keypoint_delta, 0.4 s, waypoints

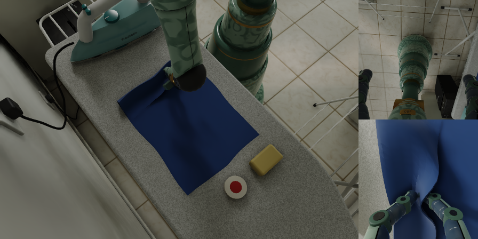R -19 626 351, -25 86 44, 62 49 -61, 0, tips 0 -6 98, 0 5 99. L 468 299 416, 0 100 0, -77 0 -63, 83, tips 0 50 96, 0 -49 97. Camera 1533, 1 94 35, 100 -1 0

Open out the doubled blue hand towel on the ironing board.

R505498494498498502503502497t500519490i500474484 L500500500500500500500500500
